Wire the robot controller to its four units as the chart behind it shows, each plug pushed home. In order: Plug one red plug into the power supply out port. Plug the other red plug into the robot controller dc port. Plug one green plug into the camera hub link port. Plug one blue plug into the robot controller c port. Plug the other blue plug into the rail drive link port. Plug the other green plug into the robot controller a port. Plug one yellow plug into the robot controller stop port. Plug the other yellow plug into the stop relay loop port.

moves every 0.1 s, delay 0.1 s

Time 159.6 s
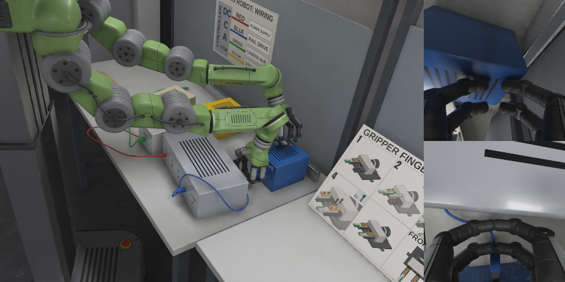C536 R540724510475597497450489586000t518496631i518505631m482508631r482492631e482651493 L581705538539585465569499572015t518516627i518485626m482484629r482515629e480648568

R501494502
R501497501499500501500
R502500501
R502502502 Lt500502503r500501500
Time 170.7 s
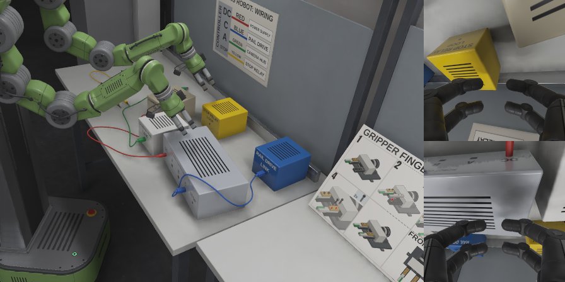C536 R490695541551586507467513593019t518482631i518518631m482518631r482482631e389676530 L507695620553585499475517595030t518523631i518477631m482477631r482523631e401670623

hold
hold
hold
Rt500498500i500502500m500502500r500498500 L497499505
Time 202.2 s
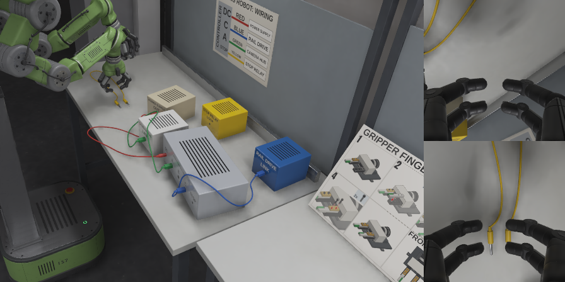C536 R405719647493598517584497554030t518477631i518523630m482523631r482477630e369668570 L421695685547587514522473594020t518518631i518482631m482482631r482518631e328678655

R495504500
R498501499500500501500
hold
R500499500
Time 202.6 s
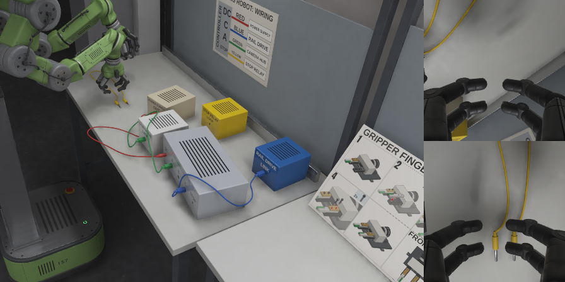C536 R403721647489598517584500554030t518477631i518523630m482523631r482477630e370668571 L421695685547587514522473594020t518518631i518482631m482482631r482518631e328678655

R500500500t500504500i500497500m500497500r500503500
R499504500t500506500i500495500m500495500r500505500
R499510500
R500517500500499500500t500499500i500499500m500499500r500501500
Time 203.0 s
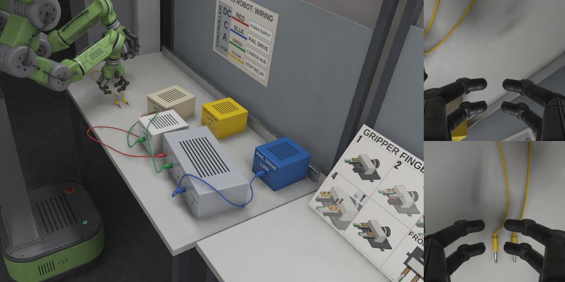C536 R403723647489598517584500554021t518482631i518519630m482519631r482481630e370669571 L421695685547587514522473594020t518518631i518482631m482482631r482518631e328678655

R500522500t500501498i500495498m500495498r500505498
R499521500t500499500i500498500m500498500r500502500
R499518500500499499500t500501499i500497499m500497499r500503499
R499513500t500505498i500492497m500492497r500508497
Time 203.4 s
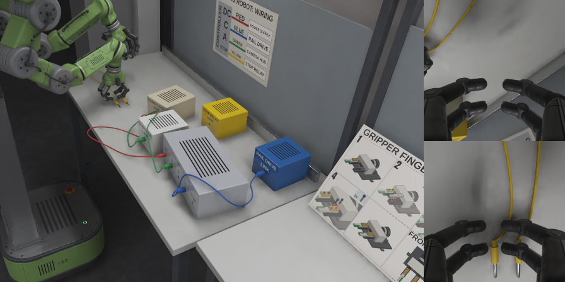C536 R403731647489598516583500555019t518482630i518517630m482516630r482483630e370671571 L421695685547587514522473594020t518518631i518482631m482482631r482518631e328678655

R499508499t500501500i500499500m500499500r500501500
Rt500503499i500496499m500496499r500504499
Rt500498502i500505503m500506504r500496503
R500503498t500504501i500497502m500499503r500503502
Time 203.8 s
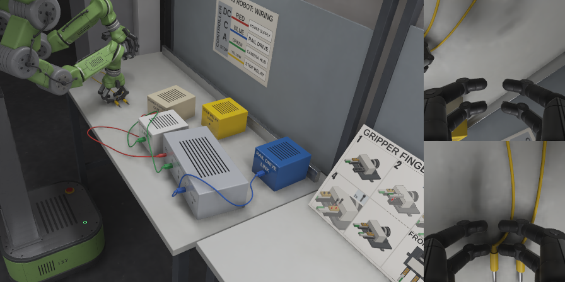C536 R403733648490598516583499556012t518485629i518513629m482512628r482487629e370672571 L421695685547587514522473594020t518518631i518482631m482482631r482518631e328678655

Rm500499503
Rt500505500i500495500m500497501r500505500
Rt500505501i500495500m500496501r500504501
Ri500495500m500495501r500499501
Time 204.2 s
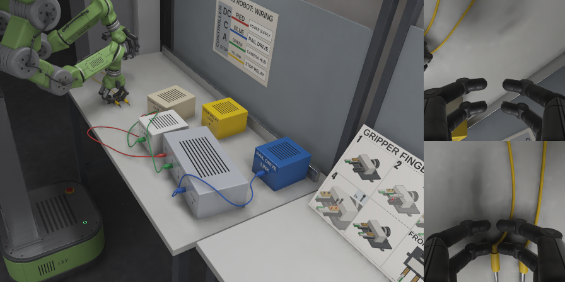C536 R403734647490598516583500556006t518489630i518510631m482511630r482489630e370672571 L421695685547587514522473594020t518518631i518482631m482482631r482518631e328678655

Rt500504500i500495500m500495500r500499500
Rt500504500i500495500m500499500
Rt500504500i500495500m500501500
Rt500505499i500494499m500501500
Rt500505499
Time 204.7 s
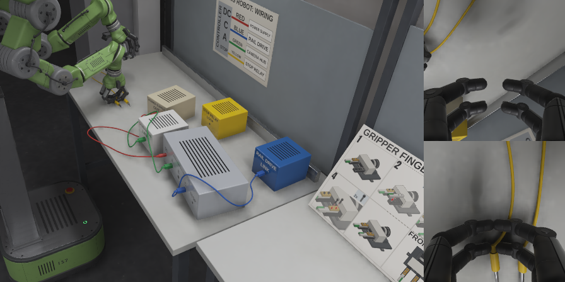C536 R403734648490598516583500556000t518493632i518506632m482510630r482488630e370672571 L421695685547587514522473594020t518518631i518482631m482482631r482518631e328678655

Rt500506498
Rt500503497i500495496m500498499r500502499
Rt500508493i500486491m500490495r500510495
R499499499t500514489i500478483m500482489r500518489
R499494499t500518486i500473478m500477483r500523484
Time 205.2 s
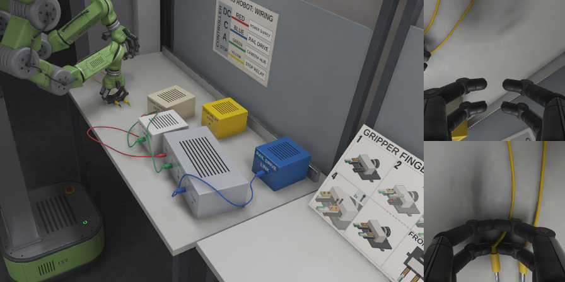C536 R403734647489598516583500556000t518494632i518505632m482509630r482489630e370672571 L421695685547587514522473594020t518518631i518482631m482482631r482518631e328678655

R499486500t500517486m500478484
R499477500
R499470499i500474479r500521485
R500465499
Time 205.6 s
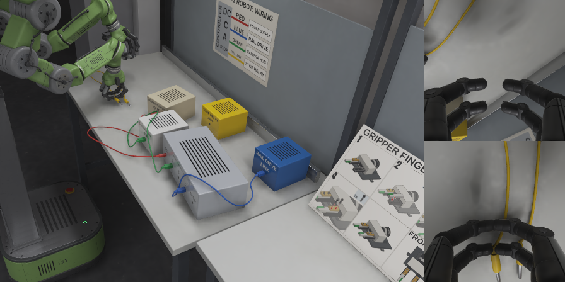C536 R403728647489598516583500556000t518495631i518505631m482507629r482490629e370670571 L421695685547587514522473594020t518518631i518482631m482482631r482518631e328678655

R500468500
R500477500t500516487m500479485e502493504
R499487500e502498502
hold
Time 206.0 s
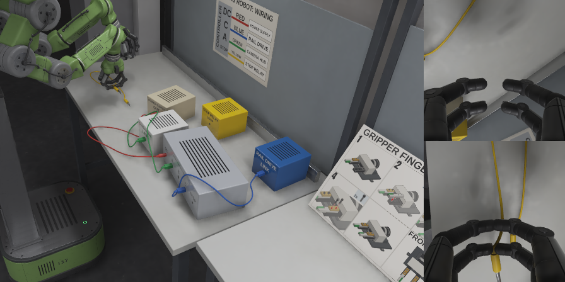C536 R403715647490598517583499556000t518495631i518505631m482507629r482490629e370666572 L421695685547587514522473594020t518518631i518482631m482482631r482518631e328678655

hold
hold
hold
R499496499501498499500
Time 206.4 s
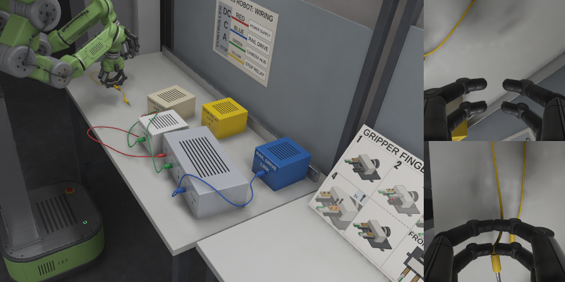C536 R403714648489598516583500556000t518495631i518505631m482507629r482490629e370666572 L421695685547587514522473594020t518518631i518482631m482482631r482518631e328678655

R499492498502494497500
R498487498503488494500
R497481498504482491500
R496475496505476488500
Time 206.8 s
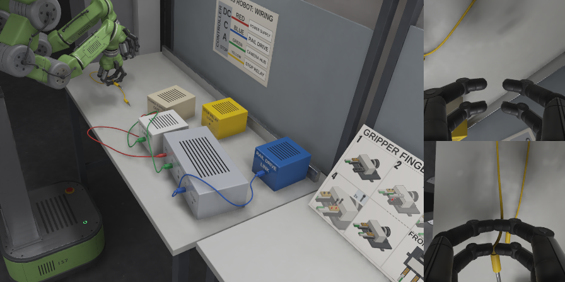C536 R403710647493598519575492566000t518495631i518505631m482507629r482490629e369666571 L421695685547587514522473594020t518518631i518482631m482482631r482518631e328678655

R496470496505472485500
R497469496504470483500
R497470496503470483500
R498474496502475485500
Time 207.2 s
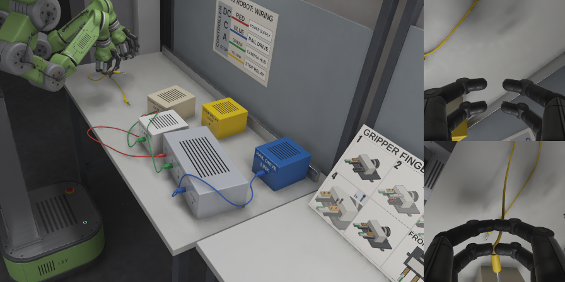C536 R402697646507596526536473589000t518495631i518505631m482507629r482490629e367666566 L421695685547587514522473594020t518518631i518482631m482482631r482518631e328678655

R498480496501480488500
R499486497500487492500e499505498 Le500499500
R499491499500492495500
hold
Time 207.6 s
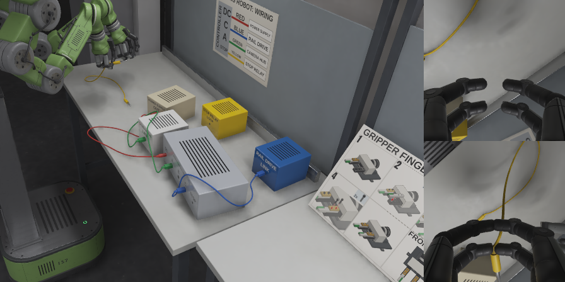C536 R402689644515594531506468594000t518495631i518505631m482507629r482490629e366667563 L421695685547587514522474594020t518518631i518482631m482482631r482518631e328678655

hold
R499500499500500500500
hold
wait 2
B499496498
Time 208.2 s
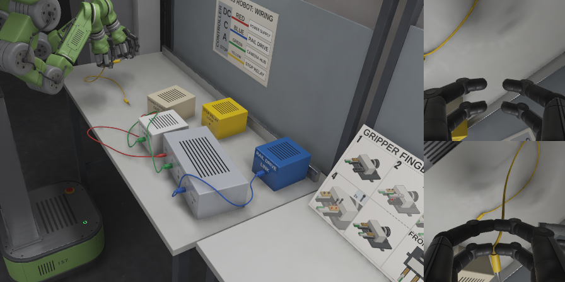C536 R402689645515594531504468595000t518495631i518505631m482507629r482490629e366668563 L421695685547587514522473594020t518518631i518482631m482482631r482518631e328678655

B497488495
B494479492
B491471489
R501499494 B489464485
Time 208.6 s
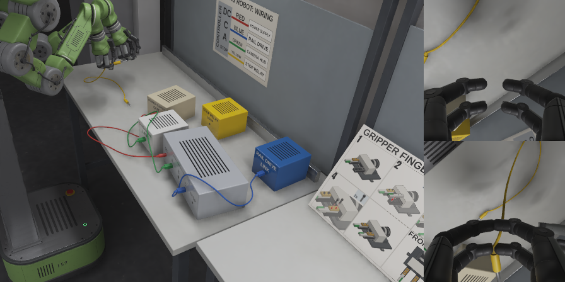C536 R404689640516594531505468595000t518495631i518505631m482507629r482490629e366668558 L423695680547587513523474594020t518518631i518482631m482482631r482518631e330678650

B488457482
B486452480
B484447478
B482443476
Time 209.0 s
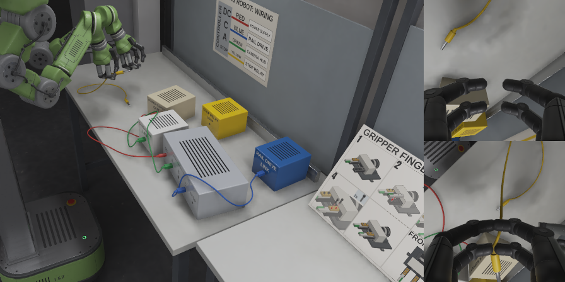C536 R412689612518594530511468594000t518495631i518505631m482507629r482490629e370668530 L434695651548587510529474592020t518518631i518482631m482482631r482518631e340678624

B481439475
B481437474
B481436473
B481437473
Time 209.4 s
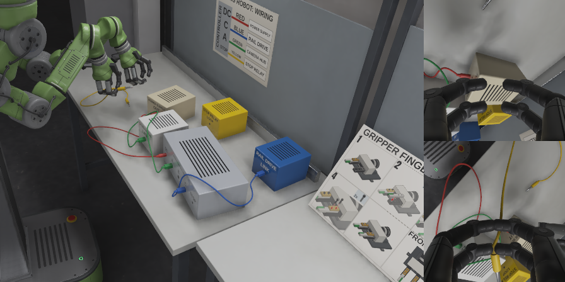C536 R419689582520594529517468593000t518495631i518505631m482507629r482490629e371668507 L443695619549587507535474590020t518518631i518482631m482482631r482518631e347678603

B481438474
B482441476
B483444477
B484448478
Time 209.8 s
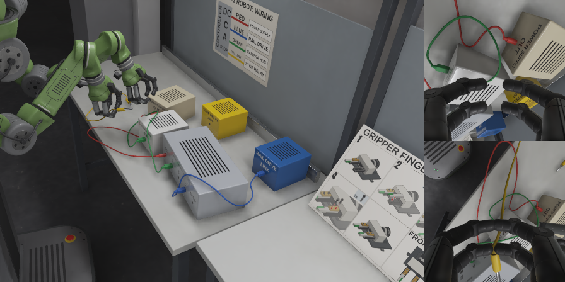C536 R424689546522594527525468591000t518495631i518505631m482507629r482490629e371668476 L452695581549587503542473587020t518518631i518482631m482482631r482518631e354678573

B486454481
B489461484
B491468486
B493475489
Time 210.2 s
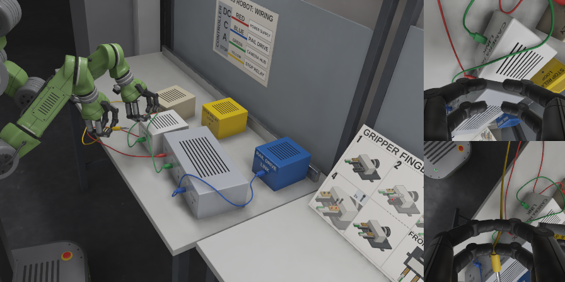C536 R426689519523594526530467590000t518495631i518505631m482507629r482490629e369668452 L456694552549587501547473584020t518518631i518482631m482482631r482518631e358678550

B495483493
B497491497
hold
hold
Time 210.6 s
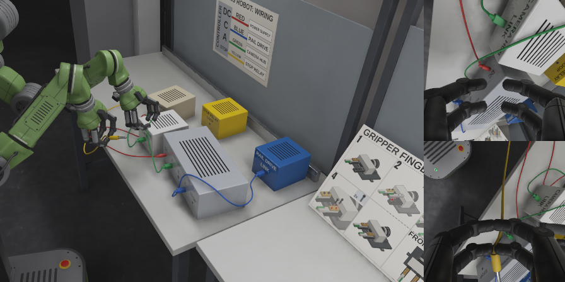C536 R427689509524594526532467589000t518495631i518505631m482507629r482490629e367668443 L457695541549587499549473583020t518518631i518482631m482482631r482518631e359678541

hold
hold
hold
hold
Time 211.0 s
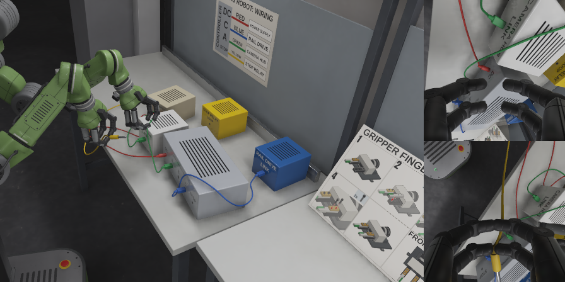C536 R427689510524594525532468589000t518495631i518505631m482507629r482490629e367668443 L457695542549587499549474583020t518518631i518482631m482482631r482518631e359678542

hold
hold
hold
hold
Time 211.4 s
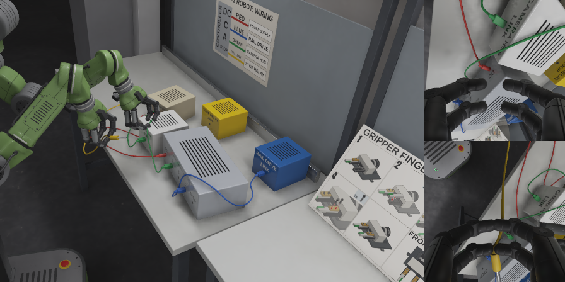C536 R427689509524594525532468589000t518495631i518505631m482507629r482490629e367668443 L457695542549587499549473583020t518518631i518482631m482482631r482518631e359678541

hold
hold
R503500496499499499500 L503499497
R508500493499497498500 L508498493499500500500
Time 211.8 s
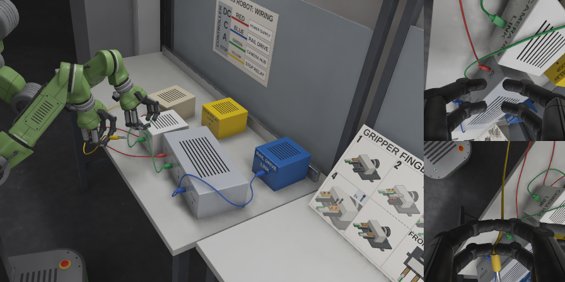C536 R427689509524594525532468589000t518495631i518505631m482507629r482490629e367668443 L457695542549587499549473583020t518518631i518482631m482482631r482518631e359678541

R516501487498494496500 L516498488498499500500
R524503481496492495500 L524497482497499500500
R533506475494489494500 L533496476495499500500
R539509470492487495500 L540496472494499500500
